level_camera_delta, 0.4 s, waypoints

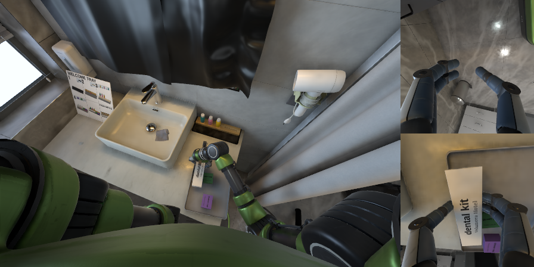R 2 832 277, -3 100 2, 99 3 -17, 47, tips 0 -32 145, 12 32 146, -12 32 146. L -475 949 -5, -34 94 3, 75 30 -59, 30, tips 0 24 145, 12 -23 146, -12 -23 146. Base. Camera 1692, 0 87 49, 100 0 0

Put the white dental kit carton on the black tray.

R504446497519458506485t500512498i500490498m500490498 L500500500500500500499t500500500i500500500m500500500 B500500500
